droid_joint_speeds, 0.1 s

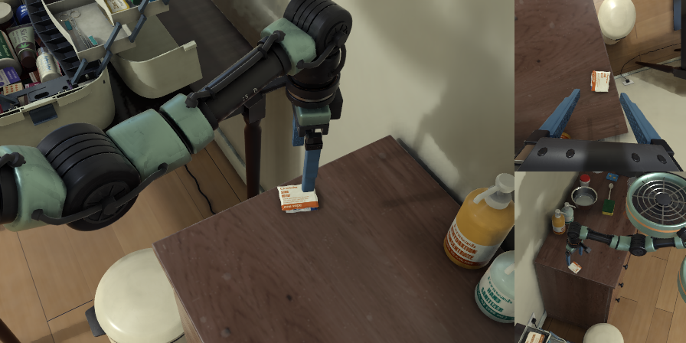R joints -54 54 -1 49 1 -103 33, 388 456 898, 0 1 -100, -38 93 0, 76. Torso joints 632. Camera 456 -55 1510, -16 60 -78, 96 27 0

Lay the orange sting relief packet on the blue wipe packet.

[0.00, 0.03, 0.00, 0.29, 0.00, -0.28, 0.01, 0.00, 0.000]
